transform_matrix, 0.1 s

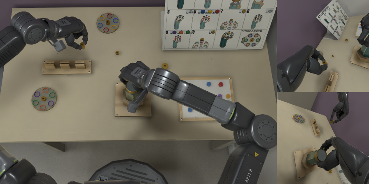R 443 79 170, 0 0 -100, 49 87 0, 42, tips 15 17 124, 24 73 125, 6 73 125, -10 43 56, -22 42 51. L 534 281 208, -6 -20 -98, -90 44 -3, 2, tips 16 -34 124, 16 -57 126, 7 -45 62, -10 -43 56, -22 -42 51. Base. Camera 139 -16 1091, 30 7 -95, 25 -97 1
right matrix: -0.870 0.493 0.003 0.443 0.493 0.870 0.002 0.079 -0.001 0.003 -1.000 0.170; gripper: 0.042; thumb: 0.015 0.017 0.124; index: 0.024 0.073 0.125; middle: 0.006 0.073 0.125; ring: -0.010 0.043 0.056; little: -0.022 0.042 0.051
left matrix: -0.433 -0.899 -0.063 0.534 -0.878 0.436 -0.196 0.281 0.204 -0.030 -0.979 0.208; gripper: 0.002; thumb: 0.016 -0.034 0.124; index: 0.016 -0.057 0.126; middle: 0.007 -0.045 0.062; ring: -0.010 -0.043 0.056; little: -0.022 -0.042 0.051
base: 0.000 0.000 0.000

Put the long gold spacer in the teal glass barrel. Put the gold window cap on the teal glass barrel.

right matrix: -0.870 0.492 0.003 0.443 0.492 0.870 0.003 0.078 -0.001 0.004 -1.000 0.170; gripper: 0.038; thumb: 0.016 0.016 0.124; ring: -0.010 0.044 0.055
left gripper: 0.000; thumb: 0.016 -0.050 0.118; index: 0.019 -0.040 0.119; little: -0.021 -0.042 0.051
